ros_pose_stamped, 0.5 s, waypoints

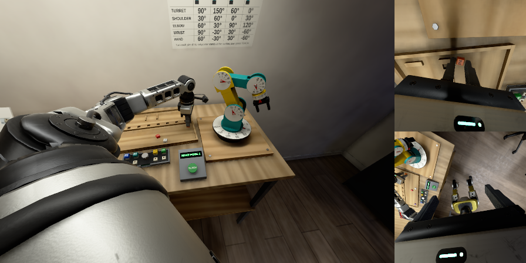R 402 -41 536, 0 0 -100, 0 -100 0, 110. L 451 475 36, 0 0 -100, -79 -61 0, 22. Base. Head 45 43. Camera 99 59 478, 52 52 -68, 71 -71 0
right_pose: {position: {x: 0.4017, y: -0.0405, z: 0.5359}, orientation: {x: -1.000, y: 0.000, z: 0.000, w: 0.000}}
right_gripper: {position: 0.1100}
left_pose: {position: {x: 0.4506, y: 0.4752, z: 0.0363}, orientation: {x: 0.898, y: -0.440, z: 0.002, w: 0.000}}
left_gripper: {position: 0.0224}
base: {forward: 0.0000, left: 0.0000, turn_left: 0.000}
head: {pan: 0.785, tilt: 0.751}

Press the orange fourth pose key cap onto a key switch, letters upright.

right_pose: {position: {x: 0.4013, y: -0.0398, z: 0.5358}, orientation: {x: -1.000, y: 0.000, z: 0.000, w: 0.001}}
left_pose: {position: {x: 0.4504, y: 0.4751, z: 0.0230}, orientation: {x: 0.898, y: -0.441, z: 0.002, w: 0.000}}
base: {forward: -0.0001, left: 0.0000, turn_left: 0.000}
